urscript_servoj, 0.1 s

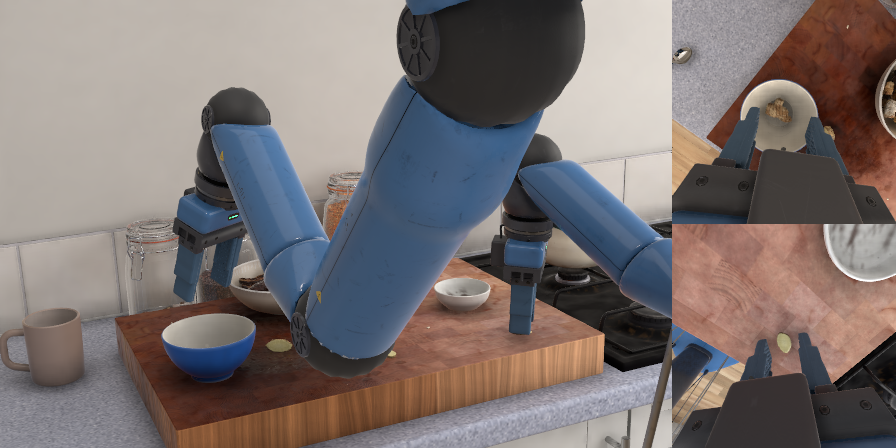R joints -7 25 90 0 -111 -43, 583 -152 81, 7 1 -100, 76 -64 4, 34. L joints 2 35 91 -10 -108 24, 661 271 184, 30 17 -94, 50 -87 0, 55. Torso joints 760. Camera -426 534 558, 89 -37 -27, -39 -92 -4
servoj([-0.1246, 0.4406, 1.5728, 0.0040, -1.9432, -0.7459]) # right
rq_move(164) # right
servoj([0.0347, 0.6071, 1.5955, -0.1693, -1.8882, 0.4102]) # left
rq_move(106) # left
set_torso([0.760])

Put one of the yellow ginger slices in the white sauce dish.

servoj([-0.1239, 0.4691, 1.4908, 0.0044, -1.9517, -0.7464]) # right
